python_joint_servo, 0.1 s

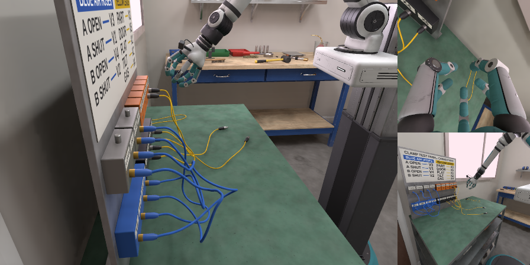R joints -3 33 108 54 -1 42, 733 31 270, 64 2 -77, -3 -100 -5, 50, tips 0 -33 146, 32 -10 146, 20 27 147, -19 27 146, -31 -10 147. Torso joints 850. Base. Camera 638 1001 520, 1 -90 -45, -100 -1 1
arm.servo_j([-0.049, 0.574, 1.881, 0.937, -0.015, 0.725])
arm.gripper.move(0.050)
arm.move_thumb(0.000, -0.033, 0.146)
arm.move_index(0.032, -0.010, 0.146)
arm.move_middle(0.020, 0.027, 0.147)
arm.move_ring(-0.019, 0.027, 0.146)
arm.move_little(-0.031, -0.010, 0.147)
torso.move(0.850)
base.move(0.000, 0.000, 0.000)

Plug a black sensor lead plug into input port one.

arm.servo_j([0.044, 0.662, 1.772, 1.042, 0.117, 0.549])
arm.move_little(-0.031, -0.010, 0.146)
